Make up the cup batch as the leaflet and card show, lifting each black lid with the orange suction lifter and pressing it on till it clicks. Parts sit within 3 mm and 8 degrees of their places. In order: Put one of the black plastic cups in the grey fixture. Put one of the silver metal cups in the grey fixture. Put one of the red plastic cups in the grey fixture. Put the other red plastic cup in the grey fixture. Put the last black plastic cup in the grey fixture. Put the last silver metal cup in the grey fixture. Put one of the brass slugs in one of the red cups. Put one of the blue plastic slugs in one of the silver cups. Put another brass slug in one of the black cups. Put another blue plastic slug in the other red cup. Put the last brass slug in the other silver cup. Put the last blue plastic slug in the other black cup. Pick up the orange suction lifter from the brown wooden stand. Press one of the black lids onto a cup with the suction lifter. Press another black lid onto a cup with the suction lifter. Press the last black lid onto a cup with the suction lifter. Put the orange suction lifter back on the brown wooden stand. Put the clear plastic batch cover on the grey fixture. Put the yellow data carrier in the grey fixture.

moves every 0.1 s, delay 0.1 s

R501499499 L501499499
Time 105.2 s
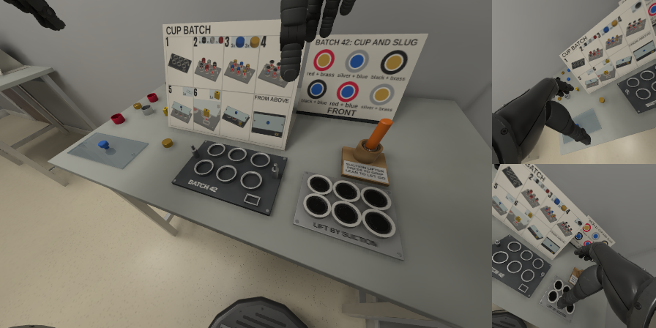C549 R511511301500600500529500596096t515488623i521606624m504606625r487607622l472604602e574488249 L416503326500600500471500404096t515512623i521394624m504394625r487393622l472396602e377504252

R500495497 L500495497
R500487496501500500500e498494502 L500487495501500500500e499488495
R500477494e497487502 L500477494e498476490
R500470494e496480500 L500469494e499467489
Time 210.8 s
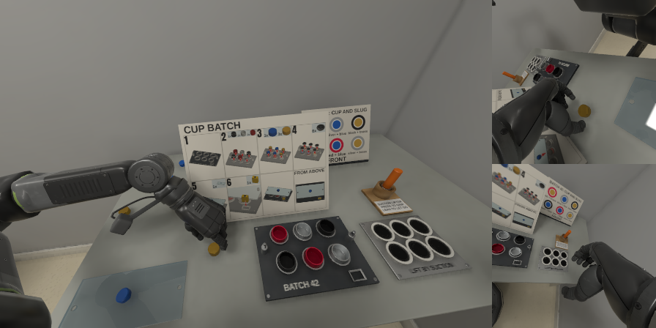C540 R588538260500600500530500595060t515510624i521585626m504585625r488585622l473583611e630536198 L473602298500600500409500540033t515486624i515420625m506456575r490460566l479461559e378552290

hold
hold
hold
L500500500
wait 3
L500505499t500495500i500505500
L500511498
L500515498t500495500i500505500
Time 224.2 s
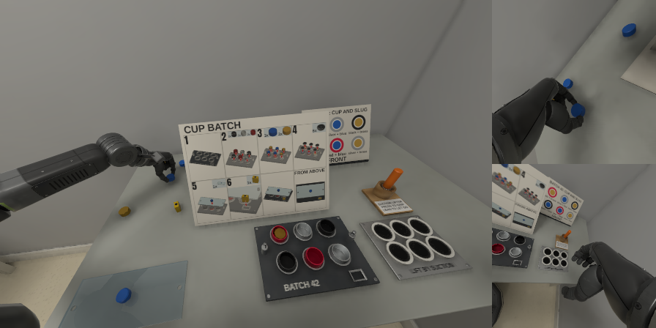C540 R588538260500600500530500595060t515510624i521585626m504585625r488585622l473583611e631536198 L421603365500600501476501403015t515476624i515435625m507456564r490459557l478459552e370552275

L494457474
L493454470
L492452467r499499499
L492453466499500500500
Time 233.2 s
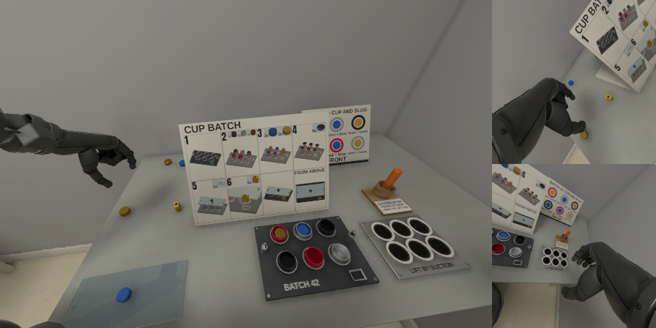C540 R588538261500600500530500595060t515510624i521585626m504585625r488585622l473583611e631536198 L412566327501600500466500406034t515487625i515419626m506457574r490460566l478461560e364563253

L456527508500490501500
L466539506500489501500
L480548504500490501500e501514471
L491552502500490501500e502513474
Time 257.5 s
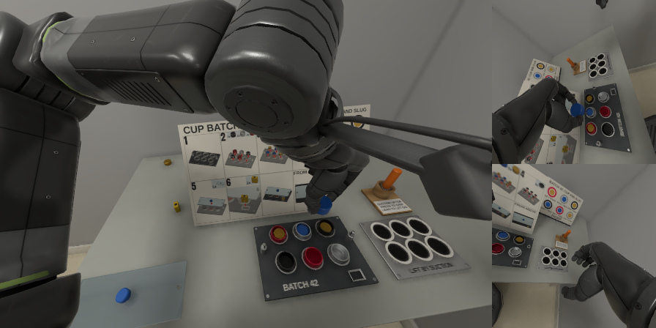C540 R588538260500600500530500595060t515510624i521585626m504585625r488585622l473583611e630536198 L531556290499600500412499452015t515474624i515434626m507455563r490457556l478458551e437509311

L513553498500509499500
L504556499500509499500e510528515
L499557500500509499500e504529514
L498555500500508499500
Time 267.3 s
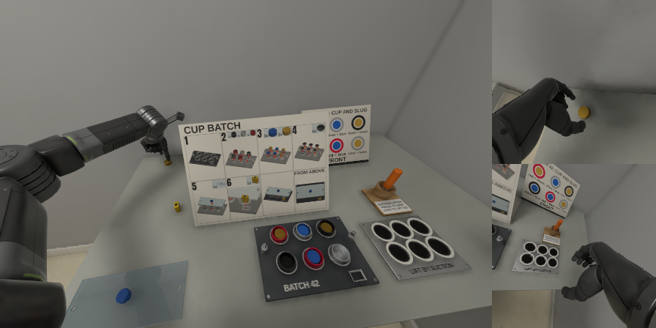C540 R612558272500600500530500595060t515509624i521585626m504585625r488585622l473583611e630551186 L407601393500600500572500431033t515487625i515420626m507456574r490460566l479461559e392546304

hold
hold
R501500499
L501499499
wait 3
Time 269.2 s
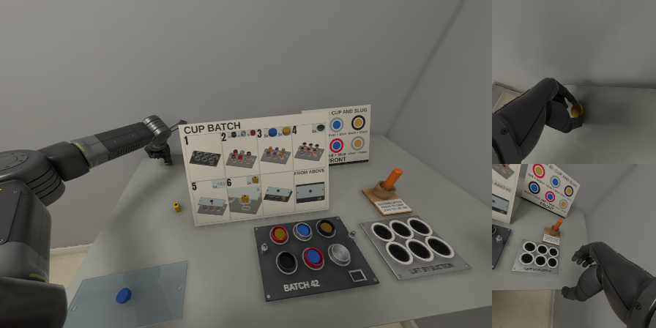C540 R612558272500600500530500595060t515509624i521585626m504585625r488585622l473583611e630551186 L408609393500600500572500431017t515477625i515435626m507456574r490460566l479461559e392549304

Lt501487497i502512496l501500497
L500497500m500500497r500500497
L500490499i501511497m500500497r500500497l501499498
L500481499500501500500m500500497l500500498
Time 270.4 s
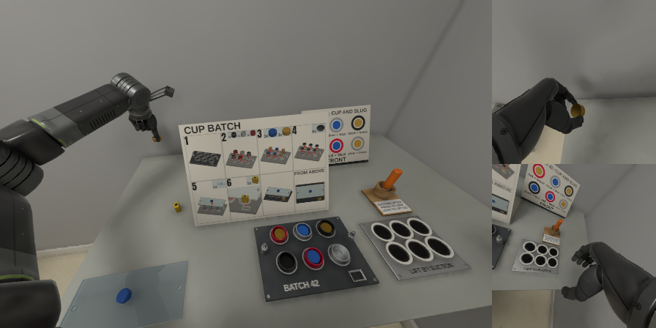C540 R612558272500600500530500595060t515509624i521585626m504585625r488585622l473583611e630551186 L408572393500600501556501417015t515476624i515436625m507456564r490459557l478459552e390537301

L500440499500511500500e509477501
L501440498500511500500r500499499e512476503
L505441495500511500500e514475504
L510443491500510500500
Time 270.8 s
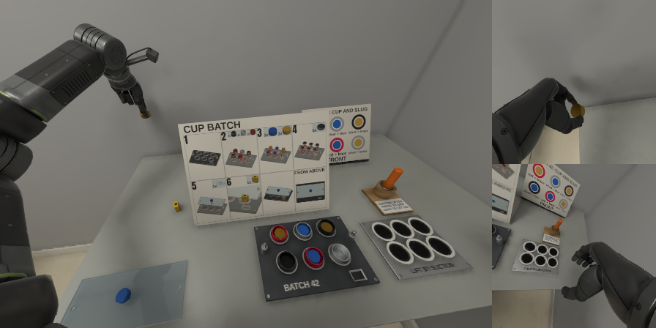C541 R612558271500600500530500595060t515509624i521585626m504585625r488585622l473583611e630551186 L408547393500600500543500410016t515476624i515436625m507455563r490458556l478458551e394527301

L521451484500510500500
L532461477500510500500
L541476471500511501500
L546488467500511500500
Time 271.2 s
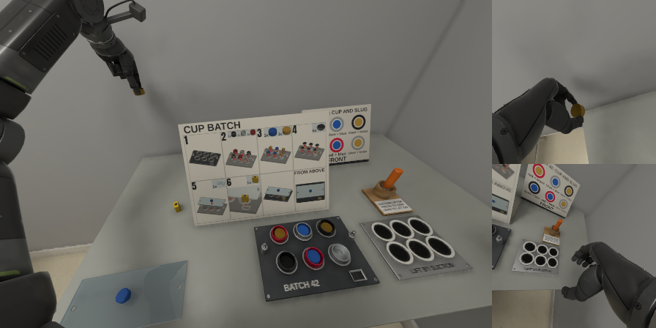C540 R612558271500600500530500595060t515509624i521585626m504585625r488585622l473583611e630551186 L418530386500600500529500404016t515476624i515436625m507455563r490458556l478458551e396521300

L548496466500511500500e493499493
L548499466500510500500e496497495
L548500466499510500500e499497497
L548500466499510499500e503495500
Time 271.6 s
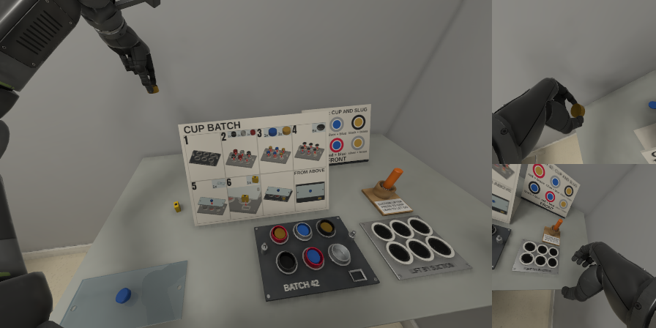C540 R612558272500600500530500595060t515509624i521585626m504585625r488585622l473583611e630551186 L437528372499600501515501401016t515476624i515436625m507455563r490458556l478458551e395521298

L549500465499511499500
L548500465499511499500
L548500466499511499500
L548500467500510500500e513491505
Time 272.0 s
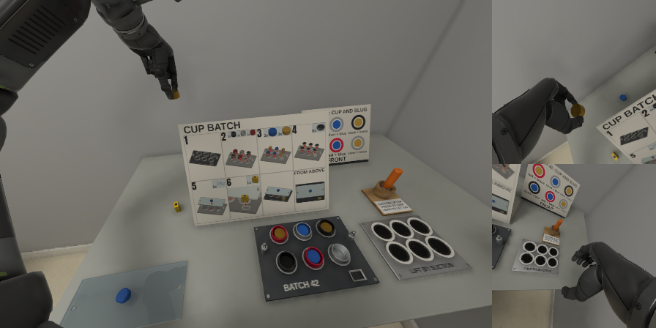C540 R612558272500600500530500595060t515509624i521585626m504585625r488585622l473583611e630551186 L457528358499600501499501400016t515476624i515436625m507455563r490458556l478458551e397519299

L548500466500510500500e515488504
L548499466499511500500e518487505
L548499466499511499500e520487506
L548499466500511499500e523487507
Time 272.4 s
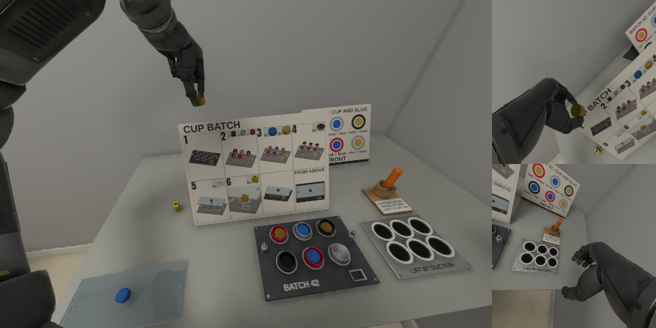C541 R612558271500600500530500595060t515509624i521585626m504585625r488585622l473583611e630550186 L476528344499600501485501401016t515476624i515436625m507455563r490458556l478458551e405513301

L548500466500511500500e526486507
L548500466499511500500e529486506
L547500466499510499500e530486505
L544499468500510499500e530487504
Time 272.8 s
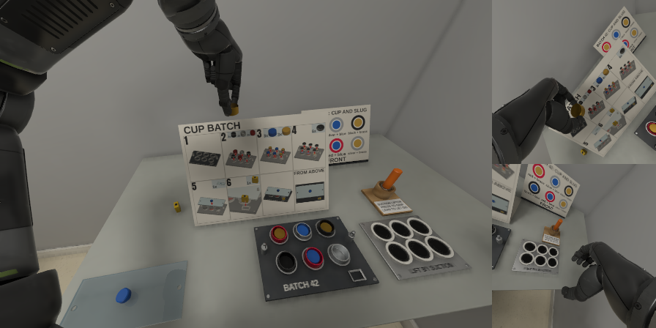C540 R612558271500600500530500595060t515509624i521585626m504585625r488585622l473583611e630551186 L496528330499600500470500405016t515476624i515436625m507455563r490458556l478458551e416508304

L528499479500507500500
L510500491
hold
hold
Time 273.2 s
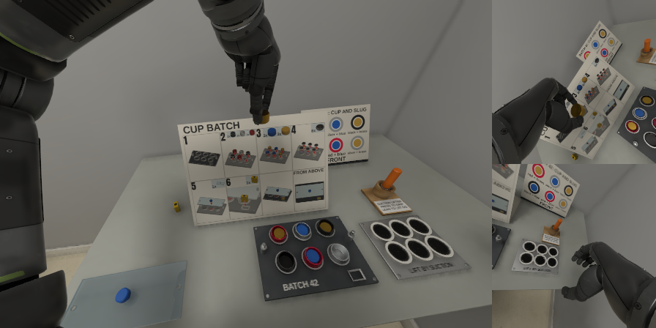C540 R612558272500600500530500595060t515509624i521585626m504585625r488585622l473583611e629551186 L506529323499600501463500407016t515476624i515436625m507455563r490458556l478458551e421505305

L498499501500500499500
L509499493500502499500
L528499480500506500500
L542499469500509500500
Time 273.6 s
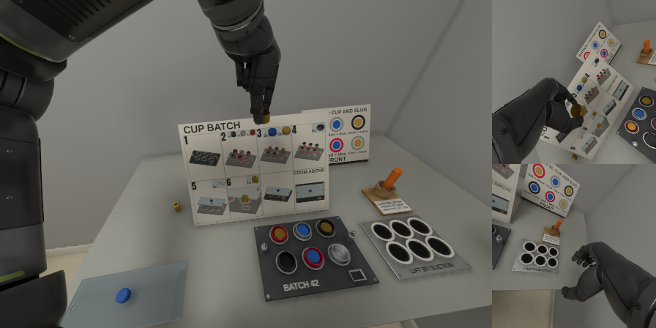C540 R612558272500600500530500595060t515509624i521585626m504585625r488585622l473583611e630551186 L508528321500600500461500408016t515476624i515436625m507455563r490458556l478458551e425504305

L548499466500511500500t500488498e540487499
L548500466500511500500e541487496
L547499466500511500500
L546502466500510499500
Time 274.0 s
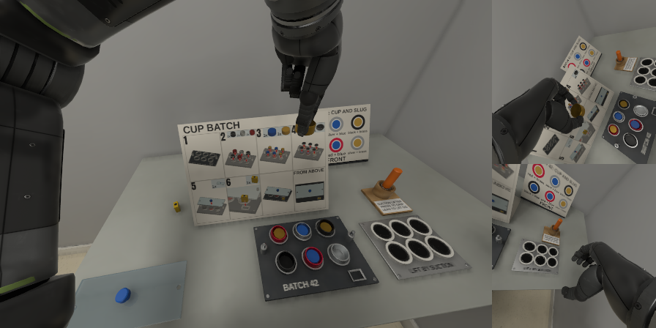C540 R612558271500600500530500595060t515509624i521585626m504585625r488585622l473583611e629551186 L527529308499600501448500415016t515476624i515436625m507455563r490458556l478458551e441499304

L546506466500510499500
L542517470500511499500
L536530474500511499500e532506500
L525543481500511500500e522512506
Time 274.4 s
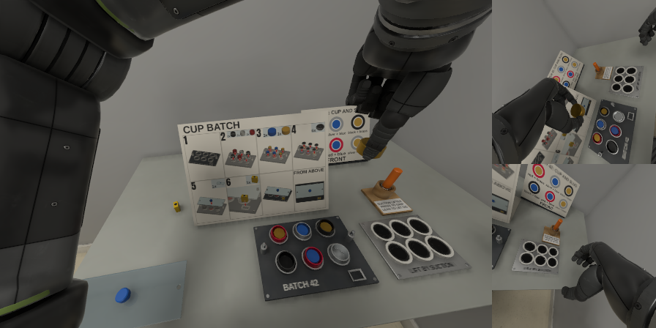C540 R612558272500600500530500595060t515509624i521585626m504585625r488585622l473583611e629551186 L546533295500600501436500423016t514476625i515436625m507455563r490458556l478458551e457500303

L514551489500511500500e512519513
L505556495499511499500e505525518
L500558499499510499500e501527519
L498559500500510499500
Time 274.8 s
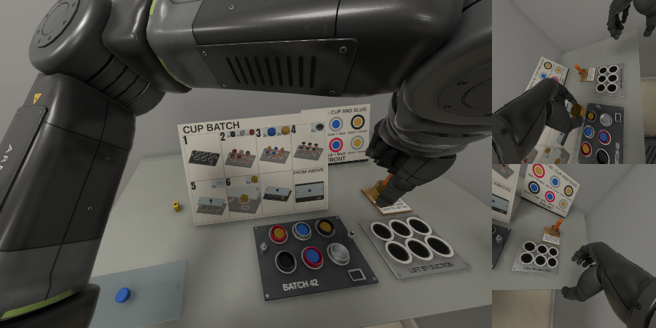C540 R612558272500600500530500595060t515509624i521585626m504585625r488585622l473583611e629550186 L551554291499600500425500434016t514476625i515436625m507455563r490458556l478458551e460508309

L498559500500510500500
L499557500500511500500
L499557500500511500500e503533515
L498554500500510500500e503529512
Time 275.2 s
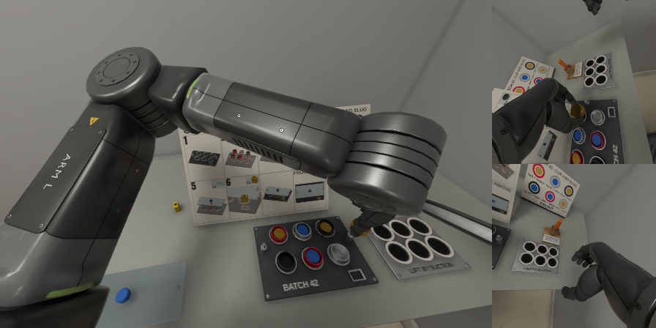C540 R612558272500600500530500595060t515509624i521585626m504585625r488585622l473583611e629551186 L551578291499600500416500446016t514476625i515436625m507455563r490458556l478458551e461522316

L498547500500508500500e503526509
L499536500500506499500
L499526499500504499500
L498518499
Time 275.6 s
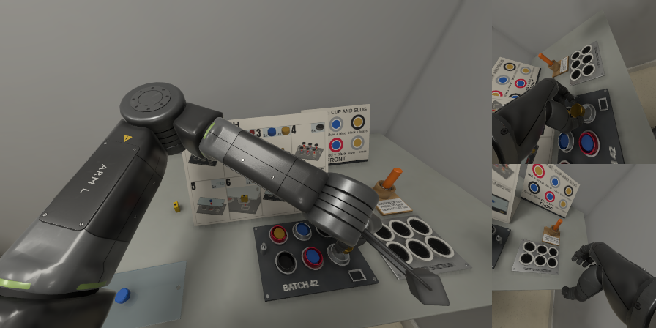C540 R612558272500600500530500595060t515509624i521585626m504585625r488585622l473583611e629551186 L551597291500600500411500455016t514476625i515436625m507455563r490458556l478458551e462531319

L499508500
L499502500
hold
hold
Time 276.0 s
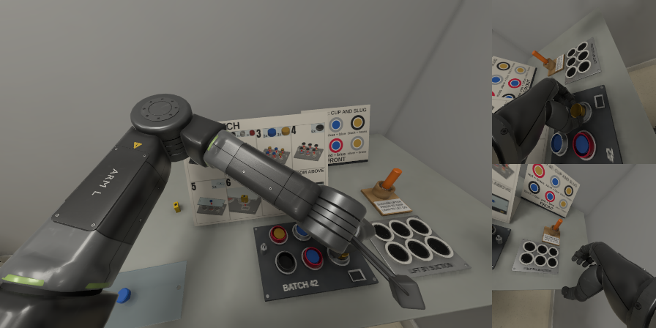C540 R612559272500600500530500595060t515509624i521585626m504585625r488585622l473583611e629551186 L551600291500600500410500456016t514476625i515436625m507455563r490458556l478458551e462533319

hold
hold
L498499500
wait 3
L500499500
L502500501
L502501501
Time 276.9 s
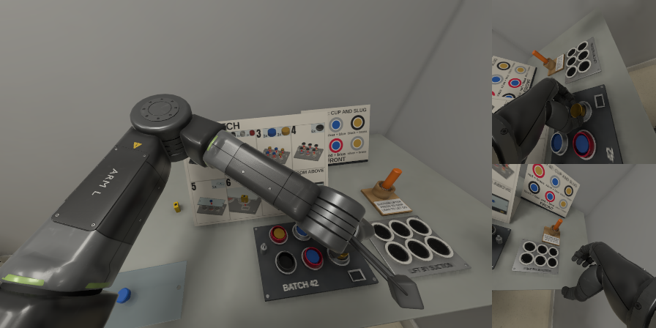C540 R612559272500600500530500595060t515509624i521585626m504585625r488585622l473583611e629551186 L551600291500600500410500455016t514476625i515436625m507455563r490458556l478458551e462533319

L500502500
hold
hold
hold
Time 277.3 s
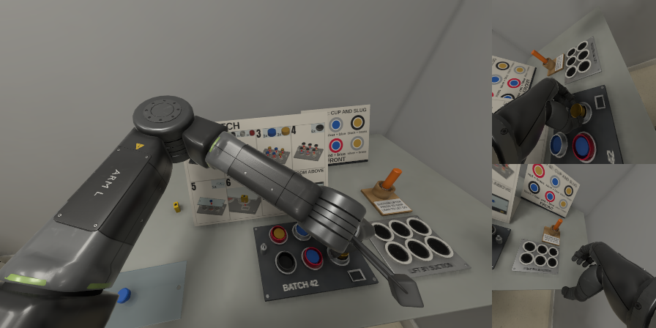C540 R612559272500600500530500595060t515509624i521585626m504585625r488585622l473583611e629551186 L552601291500600500410500456016t514476625i515436625m507455563r490458556l478458551e462534319

L499500500t501494499i501506499
Lt501500500i500501500
Lt500501500i500499500
L499499499t500502500i500499500
Lt500502500i500498500
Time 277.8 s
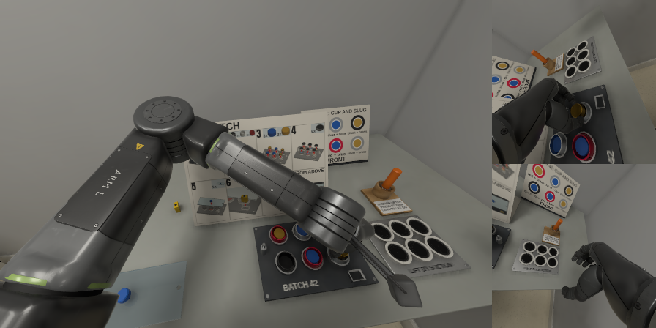C540 R612559272500600500530500595060t515509624i521585626m504585625r488585622l473583611e629551186 L552602292500600500410500456018t515478625i515434626m507455563r490458556l478458551e462534319

Lt500503500i500497500
Lt500507500i500490500m500501504r500500503l501502502
Lt500510500i500487500m500501506r500501504l501502503
Lt500506500m499500506r500503504l500502505
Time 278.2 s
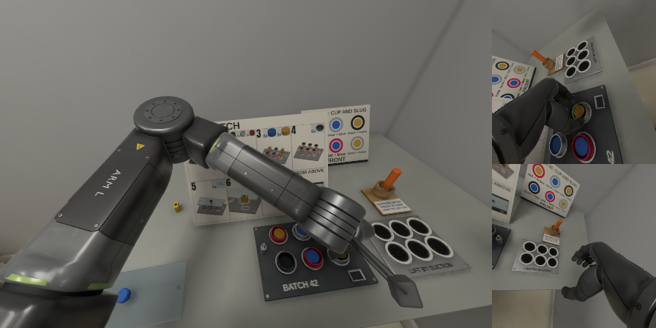C540 R612559272500600500530500595060t515509624i521585626m504585625r488585622l473583611e629551186 L552602291500600500410500456026t515483625i515427626m507456565r490458558l479460552e462534319

Lm499500506r500501505l500501504
Lm500500505
L499495500m500501504r500500504l501500502
L499488500
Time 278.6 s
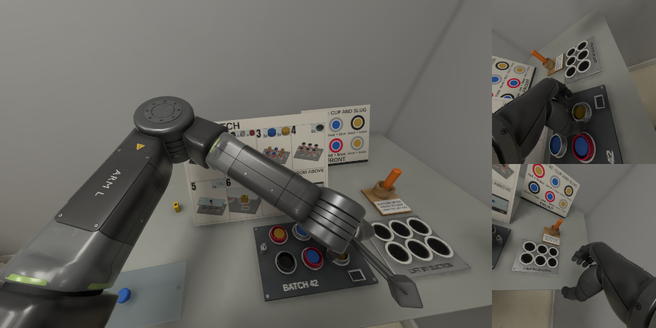C540 R612559272500600500530500595060t515509624i521585626m504585625r488585622l473583611e629551186 L552602291500600500410500456034t515487625i515420626m506456572r490459563l478461557e462534319

L498477500499499499500m500500501r500500502l500500502
L498466499498498498500e493481496
L498456499497498497500t500499500e489476495
L498448500496498497500
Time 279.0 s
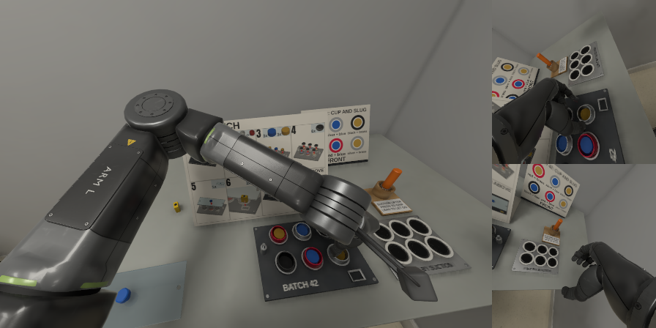C540 R612558272500600500530500595060t515509624i521585626m504585625r488585622l473583611e629550186 L552591291501600498411501454034t515487625i515420626m506457574r490459566l478461559e459527318

L498443500496497496500
L498443500496496496500
L499443500496496496500e490477491
L499443500496497497500
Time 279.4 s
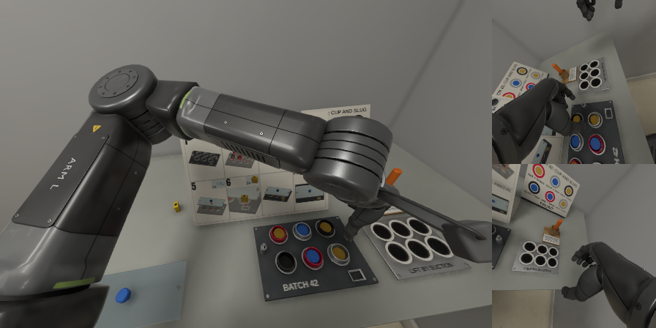C540 R612558272500600500530500595060t515509624i521585626m504585625r488585622l473583611e629551186 L552569291507600493413503450034t515487625i515420626m506456574r490459566l478461559e454518315

L498442501496497497500
L496443502496497496500
L491445508496497496500
L485449516496497496500
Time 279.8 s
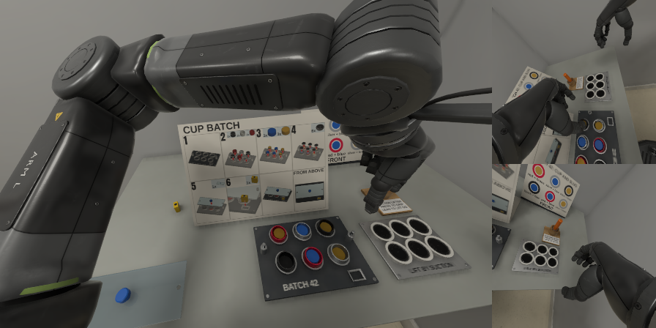C540 R612558272500600500530500595060t515509624i521585626m504585625r488585622l473583611e629551186 L551546292512599488416504446034t515487625i515420626m506456574r490459566l478461559e450512312

L477459526496496496500e476496498
L470472535496496496500e469504502
L465484541496497497500e466512505
L464493544496497497500
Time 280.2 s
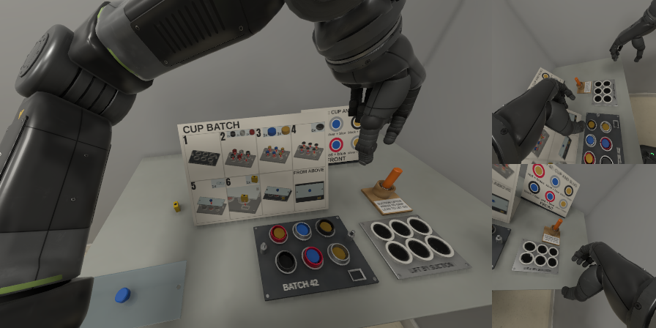C540 R612558272500600500530500595060t515509624i521585626m504585625r488585622l473583611e629550186 L542531303518597483419505442034t515487625i515420626m506456574r490459566l478461559e438513313

L464498545496497496500
L463500544496497496500
L463500544496497497500
L462499544496496497500e474517500
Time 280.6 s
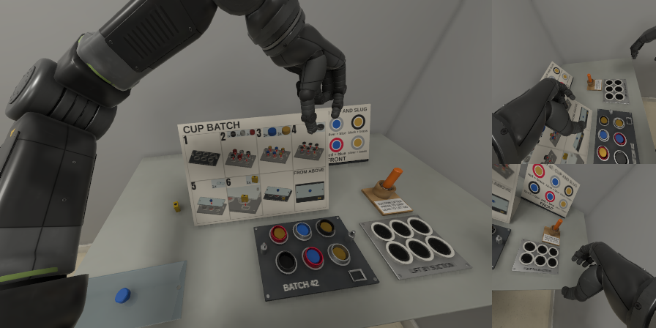C541 R612558271500600500530500595060t515509624i521585626m504585625r488585622l473583611e629551186 L528530321524595478422506438034t515487625i515420626m506456574r490459566l478461559e425522315

L463499544496496496500e475515498
L462499544496497496500e478515498
L462500544496497496500e483515499
L463500544496497497500e487513499
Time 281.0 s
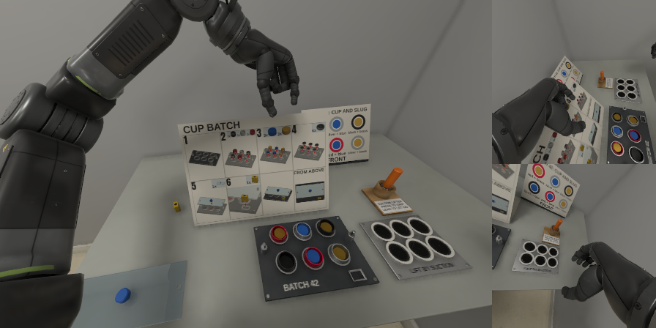C540 R612558271500600500530500595060t515509624i521585626m504585625r488585622l473583611e629551186 L514530339530592474425506434034t515487625i515420626m506456574r490459566l478461559e416528315

L463500544496496497500e491510499
L463498544496496496500e494507500
L462500544496496496500e497505501
L463500544496497497500
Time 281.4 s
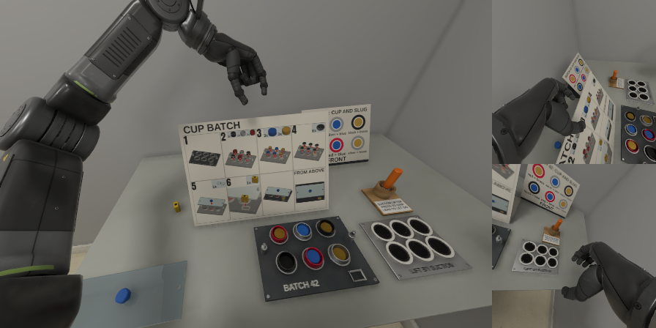C541 R612558271500600500530500595060t515509624i521585626m504585625r488585622l473583611e630551186 L500530358536588470429505430034t515487625i515420626m506456574r490459566l478461559e413532314

L464504543497497497500
L466510541497497496500
L469522536496496496500
L475536529496496497500
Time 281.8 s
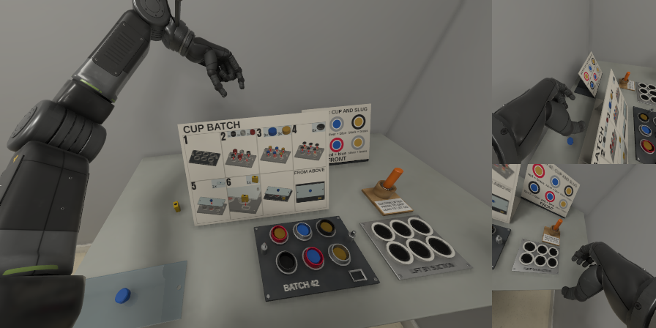C541 R612558271500600500530500595060t515509624i521585626m504585625r488585622l473583611e629551186 L486533375542585467432505427034t515487625i515420626m506456574r490459566l478461559e416534316

L482547519496496497500
L490553510497496497500e482530497
L495555503497497496500e480531495
L498556500496497496500e482531494
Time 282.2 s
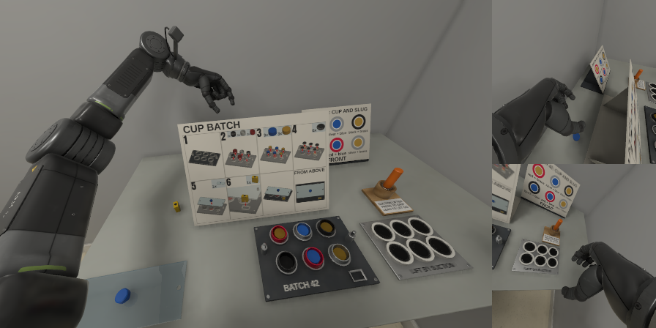C541 R612558271500600500530500595060t515509624i521585626m504585625r488585622l473583611e630551185 L481553382547581465436503423034t515487625i515420626m506456574r490459566l478461559e411546316

L499556499496497496500e485531494
L499556500496496497500e488530494
L499555500496496496500e491528494
L499555499496496496500
